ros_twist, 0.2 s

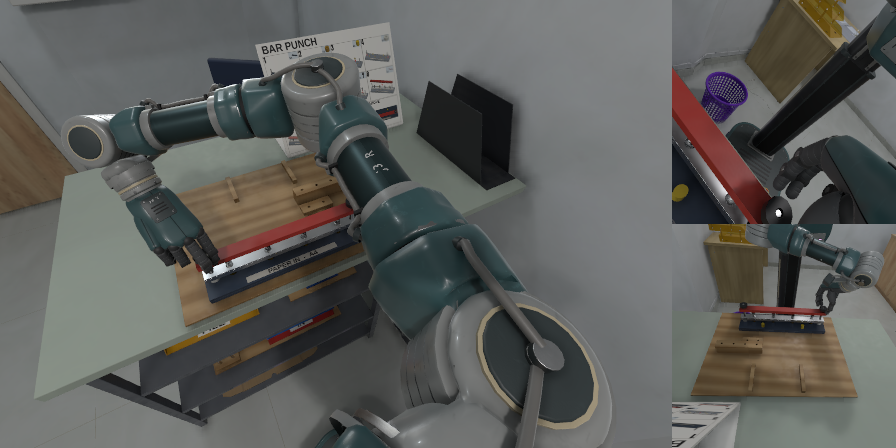R 490 -125 911, -1 0 -100, -100 3 1, 40, tips 15 20 124, 23 75 126, 6 75 125, -10 40 66, -22 39 60. Base. Camera 106 -61 1348, 43 -48 -76, -75 -67 0

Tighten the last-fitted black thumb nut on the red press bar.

twist: {linear: {x: 0.003, y: 0.002, z: 0.001}, angular: {x: 0.00, y: 0.00, z: 0.00}}
gripper: {position: 0.039}
thumb: {thumb_x: 0.000, thumb_y: 0.000, thumb_z: 0.000}
index: {index_x: 0.000, index_y: -0.010, index_z: 0.000}
middle: {middle_x: 0.000, middle_y: -0.005, middle_z: 0.003}
ring: {ring_x: 0.000, ring_y: 0.000, ring_z: 0.000}
little: {little_x: 0.000, little_y: 0.000, little_z: 0.000}
cmd_vel: {linear: {x: 0.000, y: 0.000}, angular: {z: 0.00}}
